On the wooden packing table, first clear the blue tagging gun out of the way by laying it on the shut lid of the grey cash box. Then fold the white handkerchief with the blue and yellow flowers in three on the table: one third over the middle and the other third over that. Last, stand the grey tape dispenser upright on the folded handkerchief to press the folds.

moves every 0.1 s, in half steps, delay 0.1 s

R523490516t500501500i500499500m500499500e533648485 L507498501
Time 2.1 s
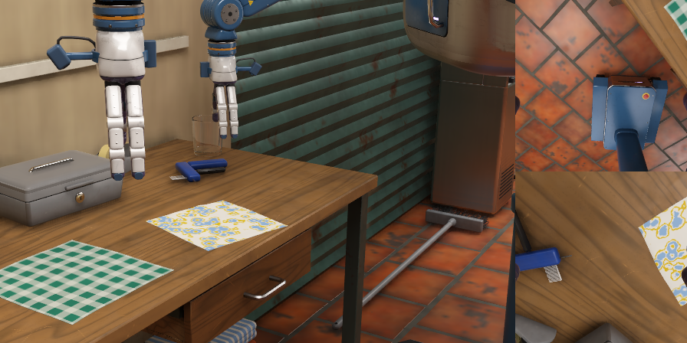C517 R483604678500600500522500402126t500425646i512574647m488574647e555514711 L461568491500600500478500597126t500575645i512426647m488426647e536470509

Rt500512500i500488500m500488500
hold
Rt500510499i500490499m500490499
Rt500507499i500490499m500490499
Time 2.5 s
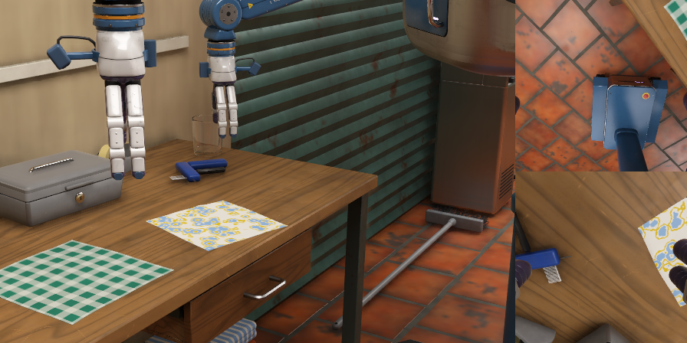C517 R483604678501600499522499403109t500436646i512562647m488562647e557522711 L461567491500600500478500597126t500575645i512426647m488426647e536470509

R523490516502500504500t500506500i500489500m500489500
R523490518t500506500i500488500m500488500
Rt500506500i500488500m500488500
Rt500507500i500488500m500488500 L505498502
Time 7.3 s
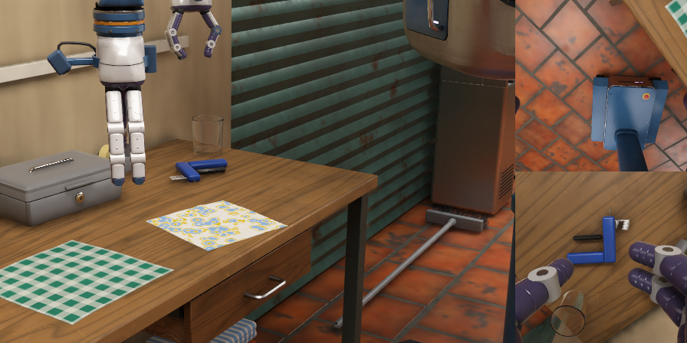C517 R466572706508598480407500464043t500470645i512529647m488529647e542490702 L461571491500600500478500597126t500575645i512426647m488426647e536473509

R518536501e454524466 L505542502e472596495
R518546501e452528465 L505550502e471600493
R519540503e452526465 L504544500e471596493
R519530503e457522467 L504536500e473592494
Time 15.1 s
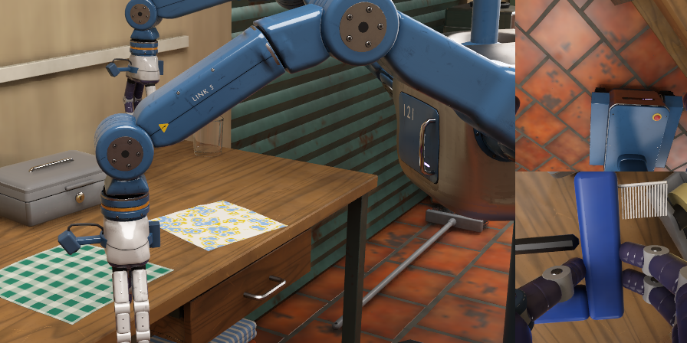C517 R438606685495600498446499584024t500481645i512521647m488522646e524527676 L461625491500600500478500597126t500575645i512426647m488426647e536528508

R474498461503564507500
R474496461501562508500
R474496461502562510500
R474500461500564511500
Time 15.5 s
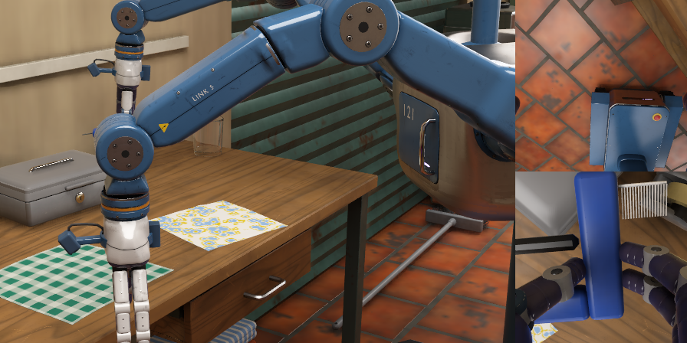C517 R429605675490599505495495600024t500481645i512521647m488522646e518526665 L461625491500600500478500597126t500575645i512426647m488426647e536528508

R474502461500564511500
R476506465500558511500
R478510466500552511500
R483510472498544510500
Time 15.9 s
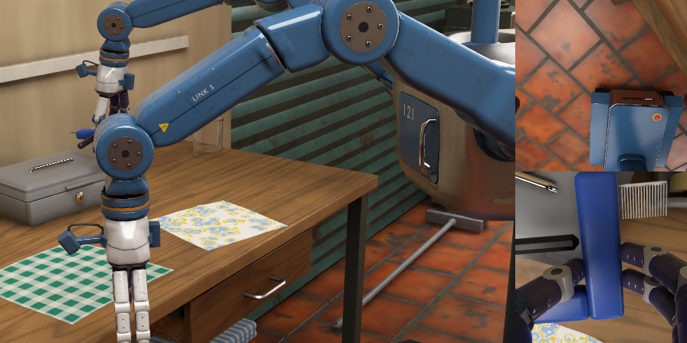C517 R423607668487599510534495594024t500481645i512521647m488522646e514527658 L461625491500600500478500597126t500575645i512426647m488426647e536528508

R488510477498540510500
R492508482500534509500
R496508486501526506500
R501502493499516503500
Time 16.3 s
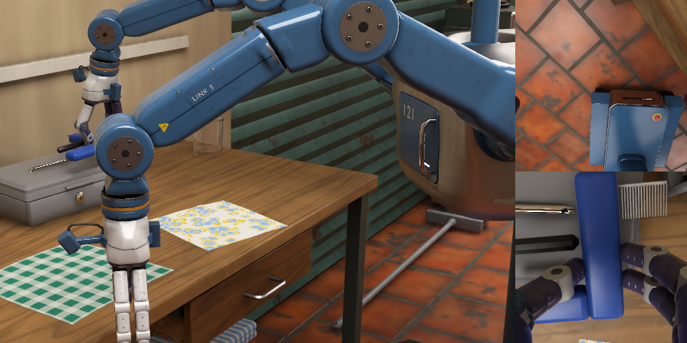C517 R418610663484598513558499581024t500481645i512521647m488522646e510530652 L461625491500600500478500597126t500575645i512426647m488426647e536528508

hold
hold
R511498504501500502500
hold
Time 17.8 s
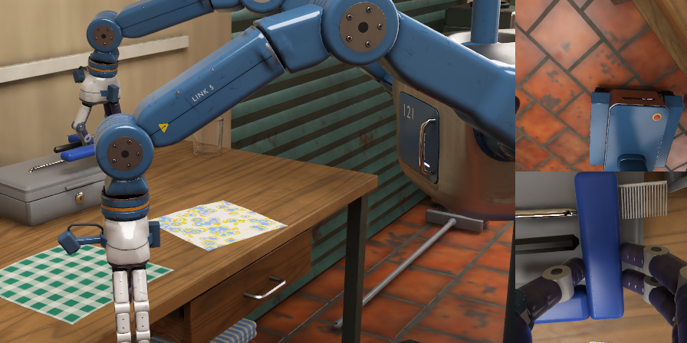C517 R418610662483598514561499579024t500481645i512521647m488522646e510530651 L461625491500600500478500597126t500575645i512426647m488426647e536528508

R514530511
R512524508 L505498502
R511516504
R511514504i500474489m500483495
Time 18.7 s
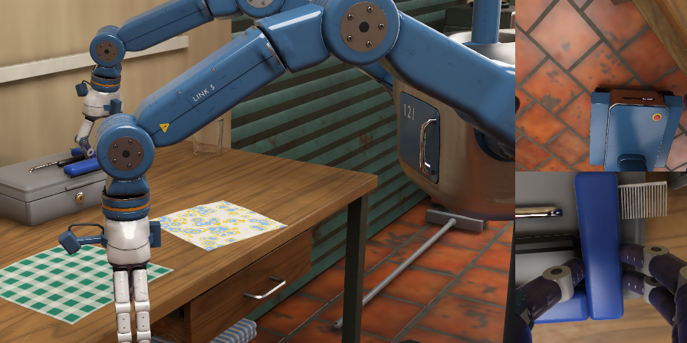C517 R418617664484598514562499579024t500480645i512521647m488522645e509533652 L461625491500600500478500597126t500575645i512426647m488426647e536528509

Rt500499500i500501500m500501500
Rt500497500i500503500m500503500
Rt500496500i500505500m500505501
Rt500493500i500506500m500508502
Rt500493500i500504500m500510502
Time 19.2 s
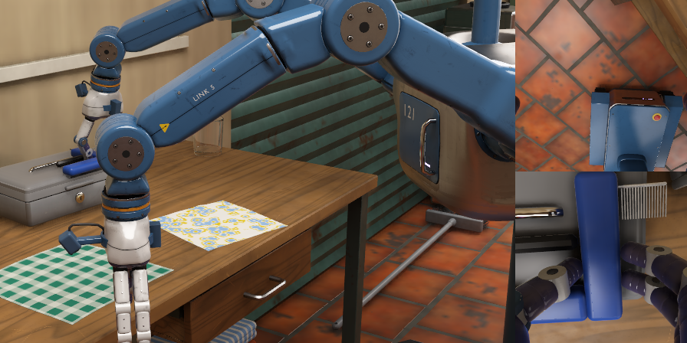C517 R418617663483598514562499579031t500476645i512525647m488523645e509533652 L461625491500600500478500597126t500575645i512426647m488426647e536528509

Rt500493500m500512503
Rt500497500m500513503
Rt500501500m500514503
Rm500514503
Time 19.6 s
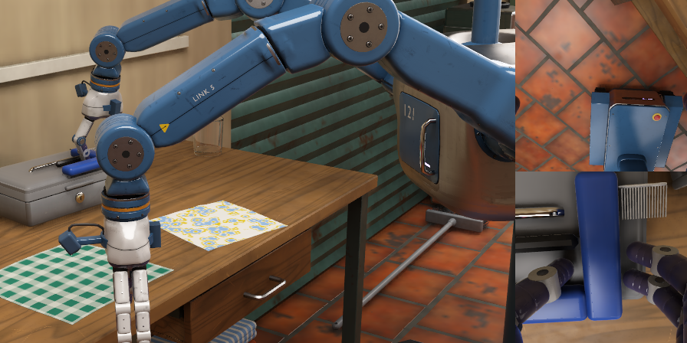C517 R418617663483598514562499579040t500469645i512528647m488525645e509533652 L461625491500600500478500597126t500575645i512426647m488426647e536528509

Rm500513502
Rm500513502
R511502506m500512502
R513480505500500500500
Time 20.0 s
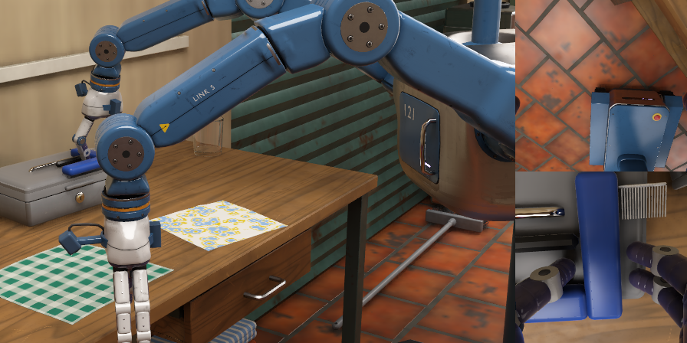C517 R418617663483598514562499579041t500471645i512528647m488530646e509533652 L461625491500600500478500597126t500575645i512426647m488426647e536528509

R516458502499496498500m500508502
R539452489502478495500m500495500
R568464476502458490500m500488499
R587486468503444488500
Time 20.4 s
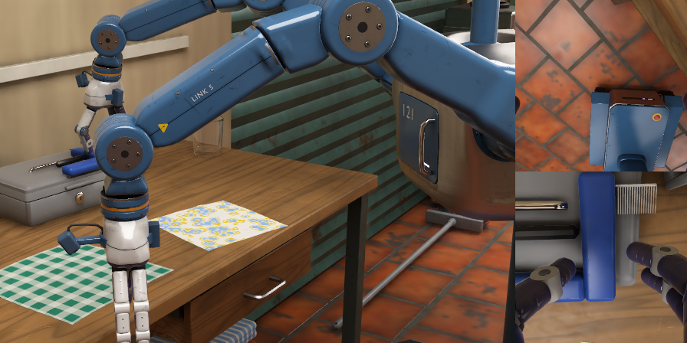C517 R423610661485598512552497586044t500471645i512528647m488537648e515524654 L460625491500600500478500597126t500575645i512426647m488426647e536528509

R593508468502436486500m500493499
R593514468502434484500
R592512466502432484500
R590516467500432485500
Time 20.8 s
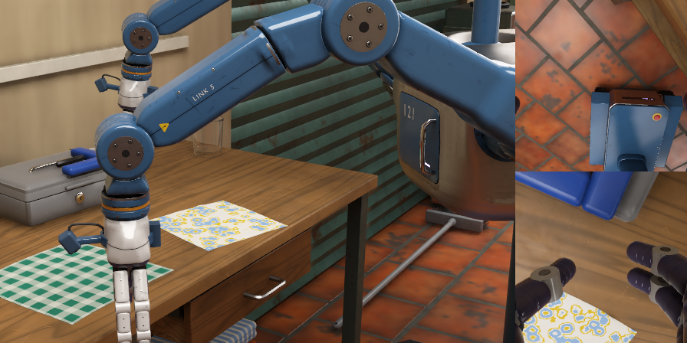C517 R441611653489599508506493600040t500471645i512528647m488528647e525514659 L461625491500600500478500597126t500575645i512426647m488426647e536528508

R589526469498436486500
R578540474499442487500
R569550478498448490500
R560550482499456492500
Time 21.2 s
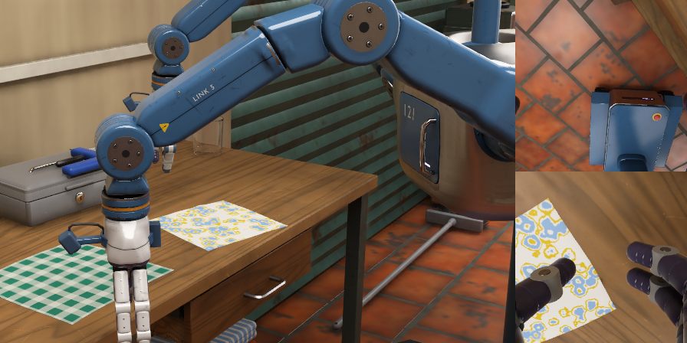C517 R456617646494600504464494593040t500471645i512528647m488528647e529512662 L461625491500600500478500597126t500575645i512426647m488426647e536528508

R554546485499462492500
R547538488498468495500
R538532492498474496500
R523518498498486496500
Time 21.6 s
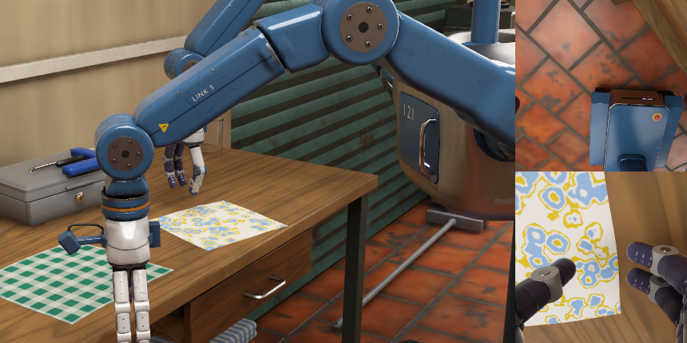C517 R467627642498600502438498578040t500471645i512528647m488528647e528513663 L461625491500600500478500597126t500575645i512426647m488426647e536528509

R512504503
hold
hold
R507510510500502500500t500505500i500494500m500495500
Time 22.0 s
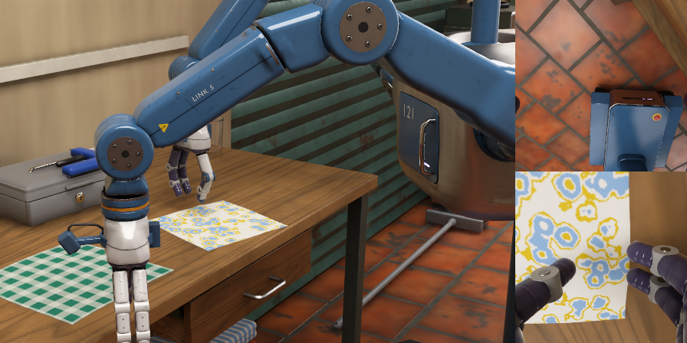C517 R469630641500600501433499574040t500471645i512528647m488528647e527513663 L461625491500600500478500597126t500575645i512426647m488426647e536528508

R508522514
R507524512500502500500t500505500i500494500m500495500
R507522510t500501500i500498500m500499500
R508516508500502500500t500506499i500495499m500495499
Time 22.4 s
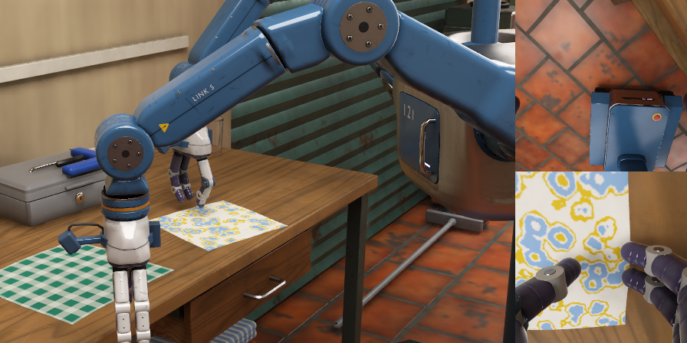C517 R469634642500600500434500575030t500476645i512522647m488523647e526516664 L461625491500600500478500597126t500575645i512426647m488426647e536528508

R508514508t500502500i500498500m500497500
R508514508t500505499i500495499m500496499
R507510506t500500501i500501500m500499500
R507506506i500501500
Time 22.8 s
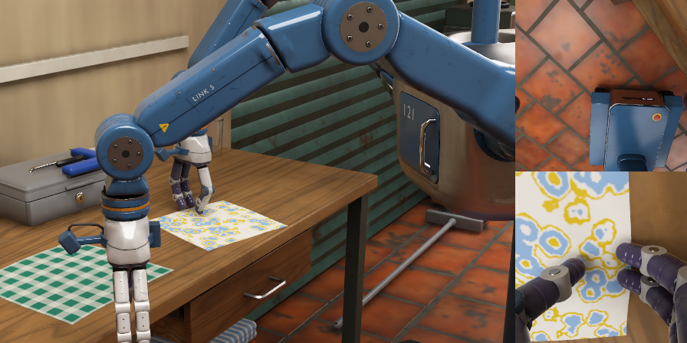C517 R469638643500600500434500575023t500480645i512519647m488520646e524518664 L461625491500600500478500597126t500575645i512426647m488426647e536528508

hold
Rt500498500
hold
Rt500504500i500496500m500496500
R509500505t500504501
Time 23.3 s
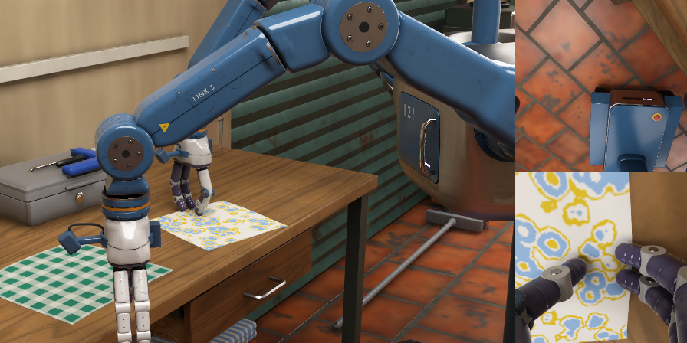C517 R469638643500600500434500575022t500480645i512518646m488519646e523518664 L461625491500600500478500597126t500575645i512426647m488426647e536528509

Ri500496500m500496500
Rt500505500i500496500m500496500
Rt500505500i500496500m500496500
Rt500505500i500496500m500496500
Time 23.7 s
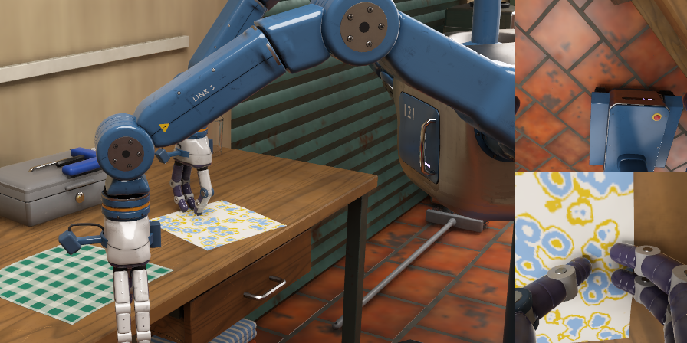C517 R470638642500600500434500575011t500486645i512514646m488514646e523518664 L461625491500600500478500597126t500575645i512426647m488426647e536528509

Rt500505500i500496500m500496500
Rt500505500i500496500m500496500
Rt500505500i500496500m500496500
Rt500504500i500495500m500496500
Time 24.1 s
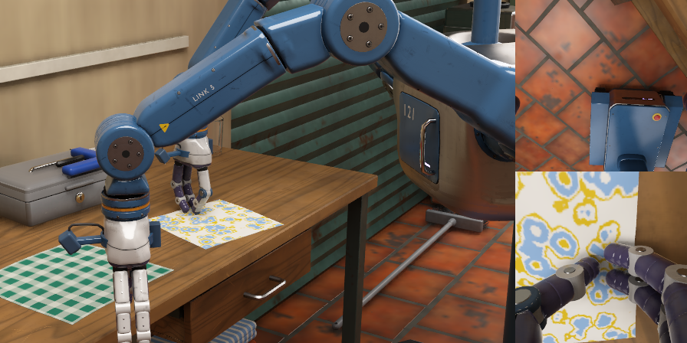C517 R470638642500600500434500575001t500492645i512509646m488510646e523518664 L461625491500600500478500597126t500575645i512426647m488426647e536528509

Rt500504500i500495500m500496500
Rt500505500i500495500m500496500
Ri500494500m500495500
Ri500499499m500495500
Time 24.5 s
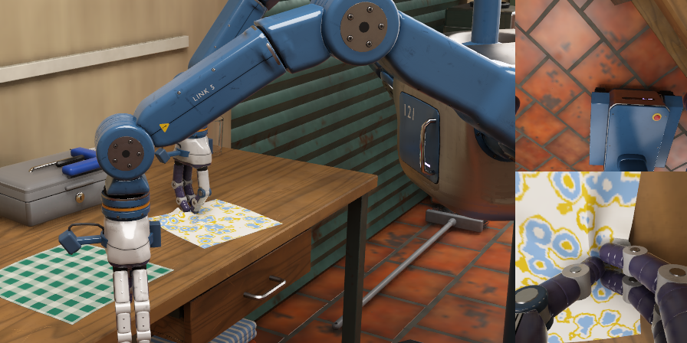C517 R470638643500600500434500575000t500495646i512507647m488506647e524518664 L461625491500600500478500597126t500575645i512426647m488426647e536528509

Rt500502499i500498499m500497500
Rt500506498i500495498m500497498
Rt500508496i500492497m500495497
Rt500510496i500491497m500494497
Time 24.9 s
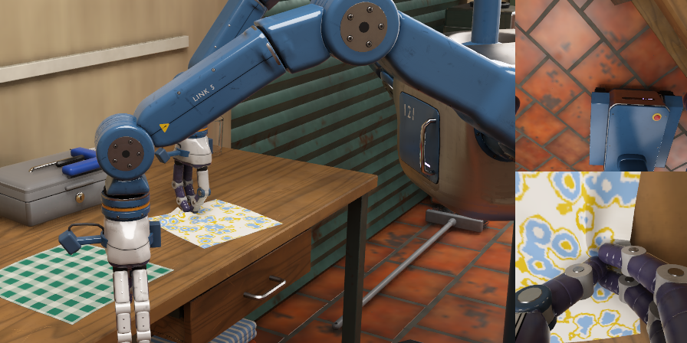C517 R470638642500600500434500575000t500497646i512505647m488504647e524518664 L461625491500600500478500597126t500575645i512426647m488426647e536528509

Rt500508496
hold
hold
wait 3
R510486502503502503500
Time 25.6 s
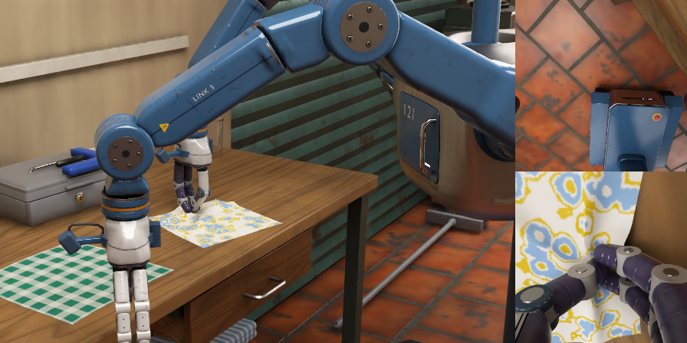C517 R470638643500600500434500575000t500499645i512502646m488504647e523518664 L461625491500600500478500597126t500575645i512426647m488426647e536528509

R514474496507502506500
R519464489508500508500
R526462484510500509500
R526468484510500509500
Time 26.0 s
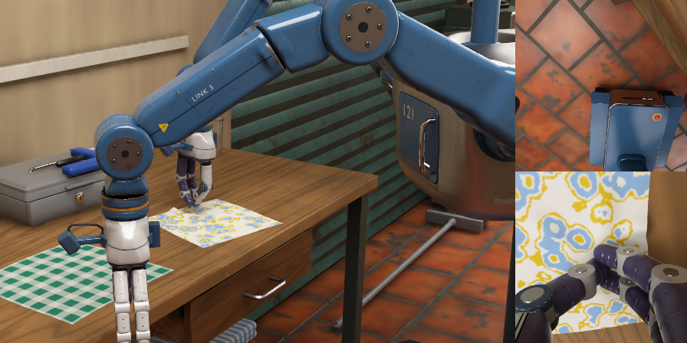C517 R472632640494600506435492575000t500499645i512502646m488504647e528512660 L461625491500600500478500597126t500575645i512426647m488426647e536528509

R521478488510500507500
R514488496t500496500i500502500m500499500
Rm500499500
Rm500499500
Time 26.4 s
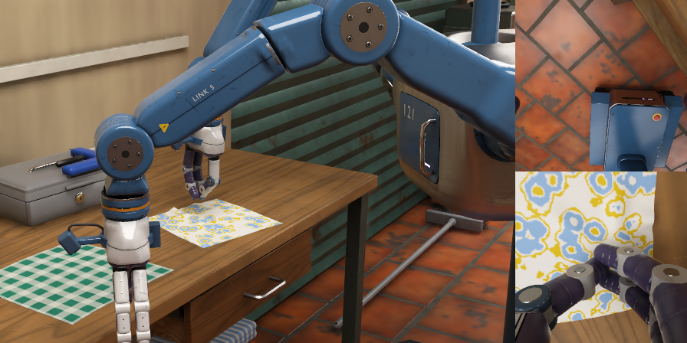C517 R474629637491599510435486575000t500496645i512503646m488504647e530508655 L461625491500600500478500597126t500575645i512426647m488426647e536528509

Rt500501500i500501500m500499499
Ri500499500m500499499
hold
Ri500499500
R506500504t500499500i500501500m500499500
hold
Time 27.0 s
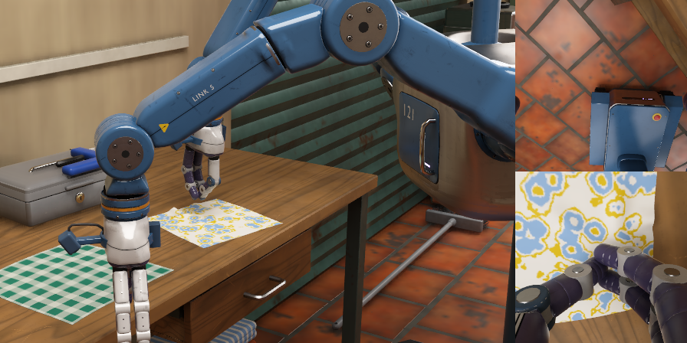C517 R474629637491599510435487575000t500496645i512503646m488504647e530508655 L461625491500600500478500597126t500575645i512426647m488426647e536528509

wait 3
Rm500499499
hold
hold
Rt500500499
hold
Rm500498499
hold
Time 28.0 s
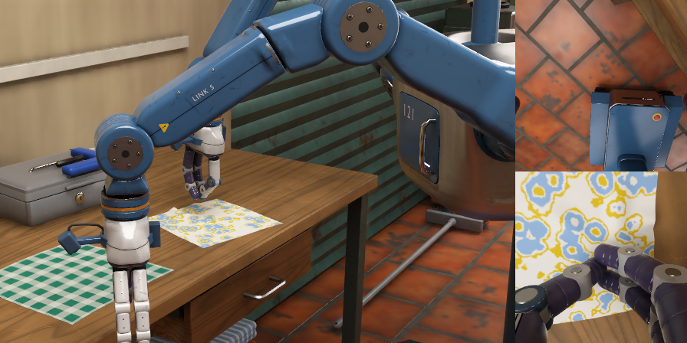C517 R474629637491599510435487575000t500496644i512503646m488504646e530508655 L461625491500600500478500597126t500575645i512426647m488426647e536528509

R499502513497500499500t500497500i500504500m500502500
R492508521494500496500t500486501i500514501m500512501
R488514527493500494500t500479501i500520501m500519501
R486516528492500492500t500479501i500521501m500520501
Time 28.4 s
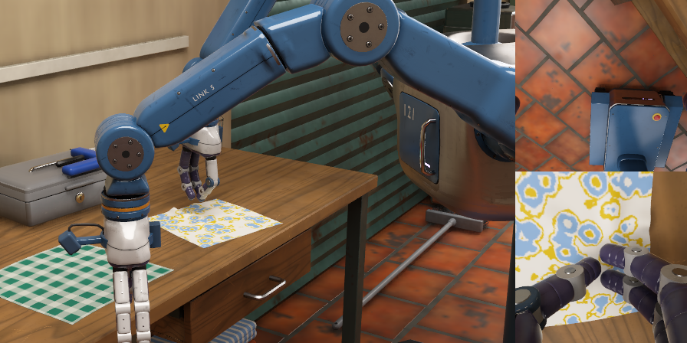C517 R472630639493600507434490575006t500487645i512511646m488510646e529510659 L461625491500600500478500597126t500575645i512426647m488426647e536528508

R487512525493500494500t500487500m500514500
R491510524496500495500
R495510519496500495500t500499500
R498510516
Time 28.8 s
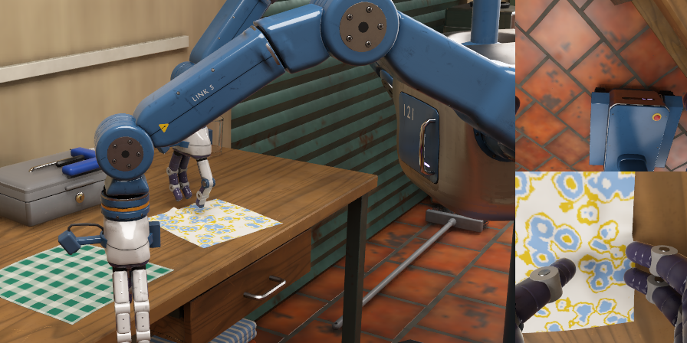C517 R469634643498600502434497575039t500471645i512527647m488526647e526515665 L461625491500600500478500597126t500575645i512426647m488426647e536528508

R501508513499502498500i500499499
R502508510499502498500
R503510507
R505510507
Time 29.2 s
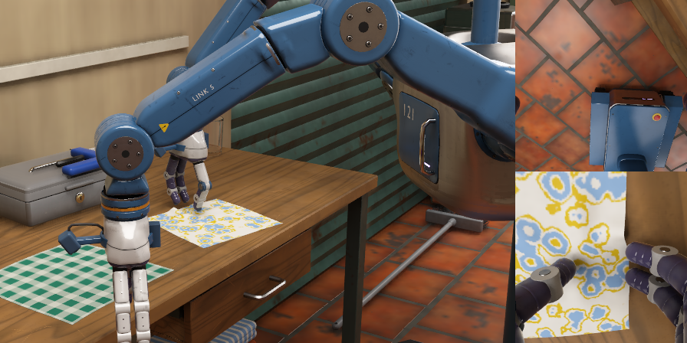C517 R467636645500600500434500575038t500471645i512527646m488527647e525518666 L461625491500600500478500597126t500575645i512426647m488426647e536528508

R507508506500500500500
R507508506
hold
R507500506
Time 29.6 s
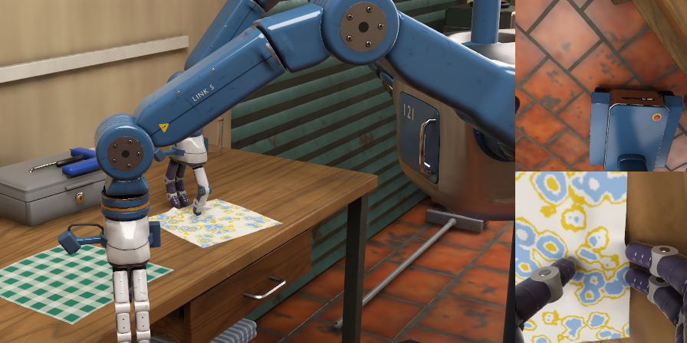C517 R467638645500600500434500575038t500471645i512527646m488527647e523519666 L461625491500600500478500597126t500575645i512426647m488426647e536528508

hold
Rt500501500
Rt500502500i500499500m500498500
Rt500505500i500496500m500495500
hold
Rt500504500i500496500m500495500
Rt500504500i500496500m500495500
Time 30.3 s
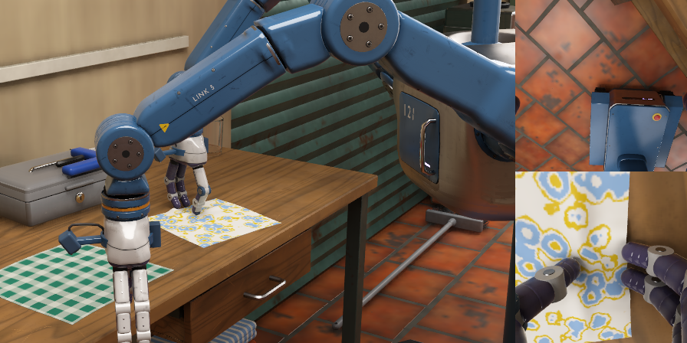C517 R467638645500600500434500575031t500475645i512523646m488523646e523520666 L461625491500600500478500597126t500575645i512426647m488426647e536528509

Rt500504500i500496500m500495500
Rt500504500i500496500m500495500
Rt500504500i500496500m500495500
Rt500504500i500496500m500495500
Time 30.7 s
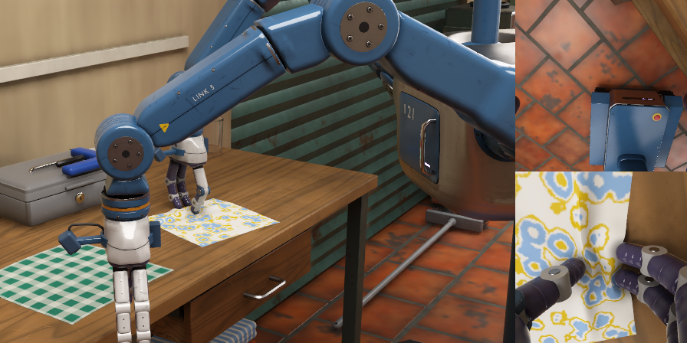C517 R467638645500600500434500575021t500480645i512519646m488518647e523520666 L461625491500600500478500597126t500575645i512426647m488426647e536528509

Rt500504500i500496500m500495500
Rt500504500i500496500m500495500
Rt500504500i500496500m500495500
Rt500504500i500496500m500495500
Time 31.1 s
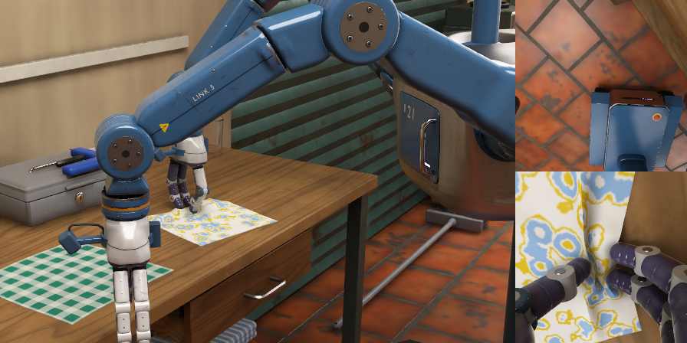C517 R467638645500600500434500575012t500484645i512514646m488512647e523520666 L461625491500600500478500597126t500575645i512426647m488426647e536528509

Rt500504500i500496500m500495500
Rt500504500i500496500m500495500
Rt500504500i500496500m500495500
Ri500496500m500495500
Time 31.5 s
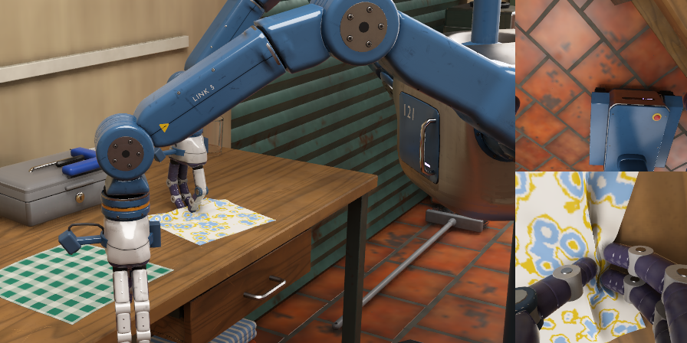C517 R467638645500600500434500575002t500489645i512510646m488507647e523520666 L461625491500600500478500597126t500575645i512426647m488426647e536528509

Rt500504500i500496500m500495500
Ri500496501m500495500
Rt500505500i500495500
Rt500501500i500494500
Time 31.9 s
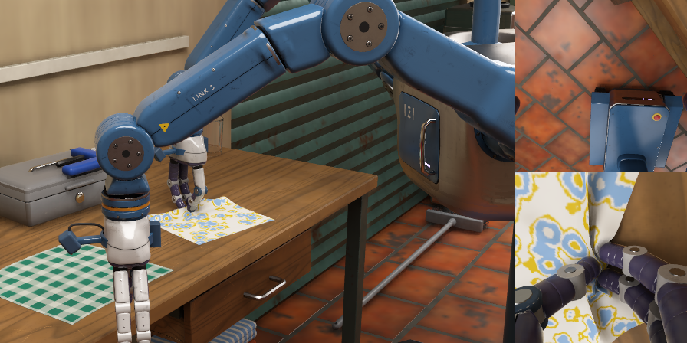C517 R467638645499600500434500575000t500491646i512506647m488504648e523519666 L461625491500600500478500597126t500575645i512426647m488426647e536528509

Rt500503498i500497498m500496498
Rt500507497i500494497m500492497
Rt500511496i500492496m500490496
Rt500511496
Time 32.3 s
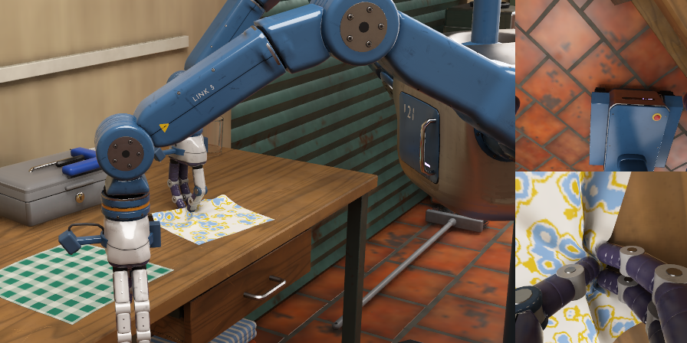C517 R467638645499600500434500575000t500491646i512505647m488503648e523519666 L461625491500600500478500597126t500575645i512426647m488426647e536528509

hold
hold
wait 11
R510492502503500501500
R513480499503500503500
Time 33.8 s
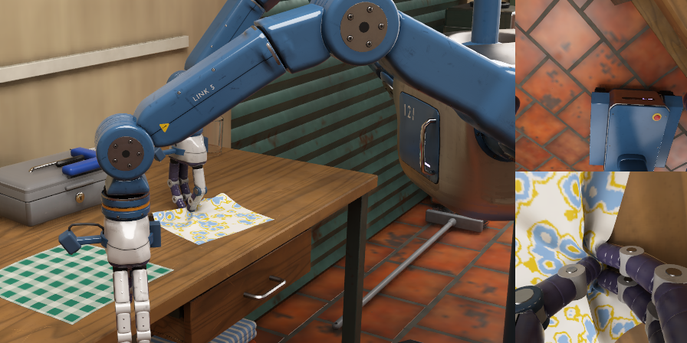C517 R467638645499600500434499575000t500491646i512505647m488504648e523519666 L461625491500600500478500597126t500575645i512426647m488426647e536528509

R517472495507500506500
R520468491508500508500
R523470488507500506500
R523472488507502506500
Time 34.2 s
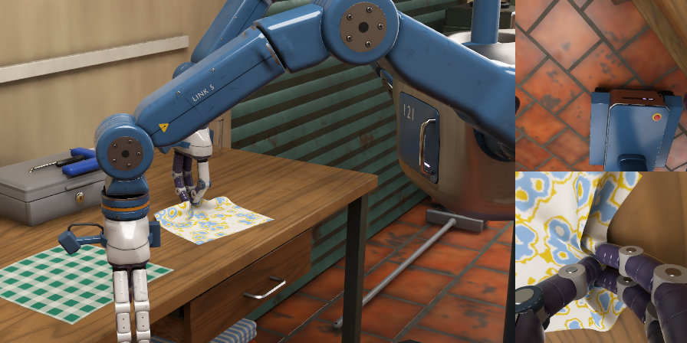C517 R470632642494600505434492575000t500491646i512504647m488503648e528513663 L461625491500600500478500597126t500575645i512426647m488426647e536528509

R523476488507502506500
R519482489507500506500
R514490496
hold
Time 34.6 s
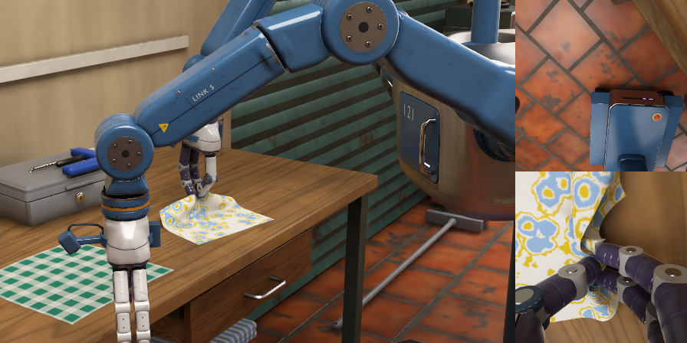C517 R472628639491599510434487574000t500491646i512504647m488503648e530509659 L461625491500600500478500597126t500575645i512426647m488426647e536528509

hold
hold
hold
hold
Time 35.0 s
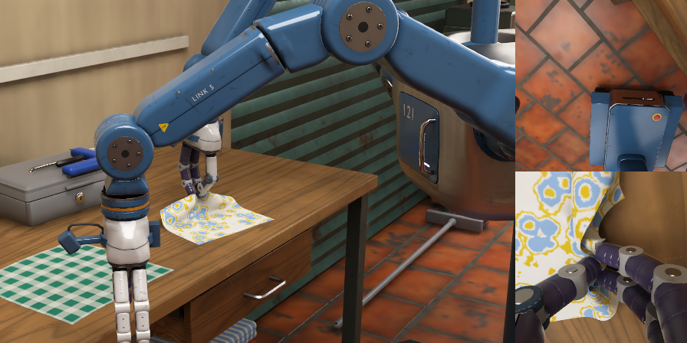C517 R472628639491599509434487574000t500491646i512504647m488503648e530509658 L461625491500600500478500597126t500575645i512426647m488426647e536528509

R516498493503500501500
R527500482506500504500
R533502475507500506500
R534504472508502508500
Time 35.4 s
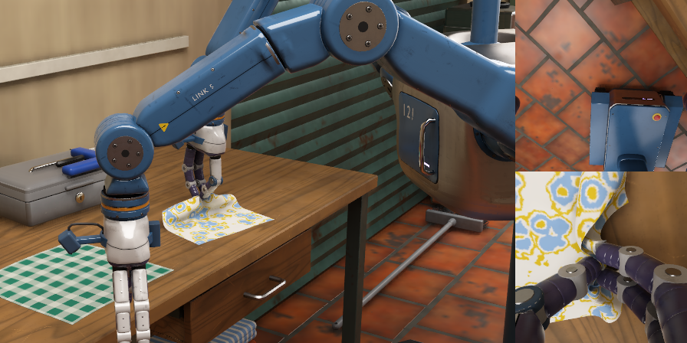C517 R475628636489599512434484574000t500491646i512504647m488503648e531506654 L461625491500600500478500597126t500575645i512426647m488426647e536528509

R529516481508502508500
R520528491508500508500
R509532500505500507500
R503528507503500503500
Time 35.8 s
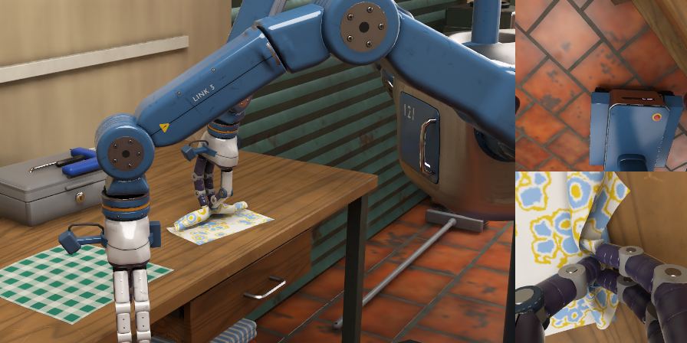C517 R479633632483597519436475573000t500491646i512504647m488503648e529505637 L461625491500600500478500597126t500575645i512426647m488426647e536528509

R502516510
hold
hold
hold
